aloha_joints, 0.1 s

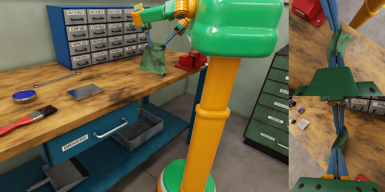R joints 72 -8 -77 72 -91 61 0, 310 210 1047, -16 66 -74, 92 -18 -36, 2. L joints 56 62 -43 75 94 -112 -87, 324 296 1026, -24 -35 -91, -97 18 19, 3. Torso joints 899. Camera -830 361 1293, 88 -3 -48, -1 -100 4
[0.975, 1.077, -0.756, 1.300, 1.634, -1.953, -1.527, 0.04, 1.253, -0.133, -1.341, 1.253, -1.585, 1.067, -0.005, 0.02, 0.899]

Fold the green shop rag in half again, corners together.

[1.057, 1.016, -0.881, 1.201, 1.595, -1.848, -1.602, 0.00, 1.236, -0.128, -1.369, 1.192, -1.642, 1.010, -0.087, 0.04, 0.899]
